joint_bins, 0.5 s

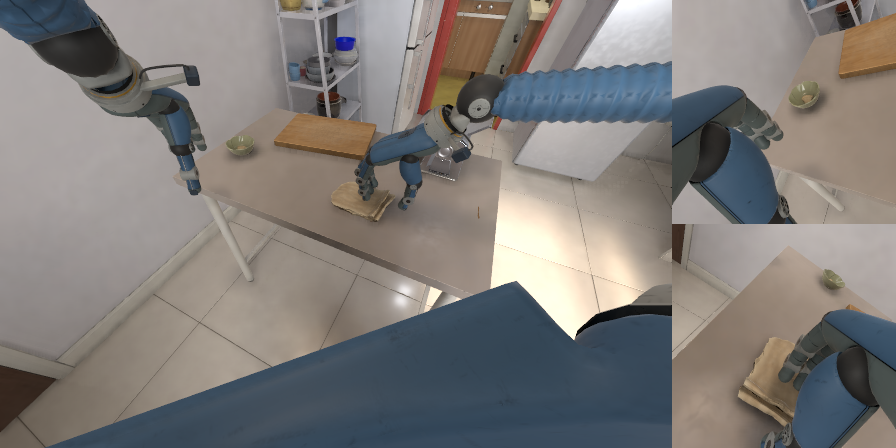R joints 121 74 52 124 -90 -43 4, 547 -328 48, -2 -2 -100, 72 70 -3, 79, tips 27 24 198, 37 128 200, 7 129 200, -22 127 194. L joints 154 -16 4 110 30 -7 -14, 697 135 167, 0 0 -100, -100 0 0, 154, tips 26 17 196, 37 -167 198, 7 -168 200, -22 -169 194. Torso joints 100. Camera 93 -29 522, 63 -21 -75, -32 -95 0

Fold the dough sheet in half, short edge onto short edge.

117 88 134 106 127 149 148 76 128 141 128 128 112 128 128 113 128 128 112 128 128 128 128 128 128 128 128 255 128 128 128 128 128 128 128 128 128 128 128 128 128
